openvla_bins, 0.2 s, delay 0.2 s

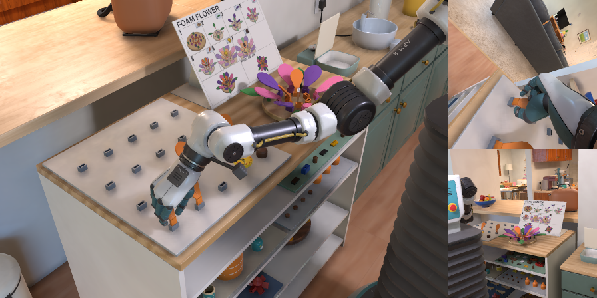R -117 151 1022, -19 68 71, -63 47 -61, 15, tips 15 25 124, 15 68 126, 6 43 74, -10 40 66, -21 39 59. Base. Camera 774, -2 -81 -59

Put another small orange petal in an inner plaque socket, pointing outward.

128 128 128 128 128 128 41 128 128 128 128 128 128 128 128 128 128 128 128 128 128 128 128 128 128
